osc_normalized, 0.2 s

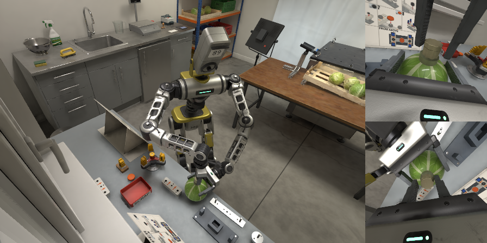R 509 -183 153, 0 -1 -100, 98 -22 0, 42. L 514 -197 101, 17 -97 -14, -98 -17 0, 103. Base. Camera 1027 -482 1041, -71 27 -65, 32 95 4

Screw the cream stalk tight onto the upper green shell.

[-0.001, 0.003, 0.001, -0.001, -0.003, 0.696, 0.23, 0.000, 0.000, 0.000, 0.000, 0.000, 0.000, -0.81, 0.000, 0.000, 0.000]
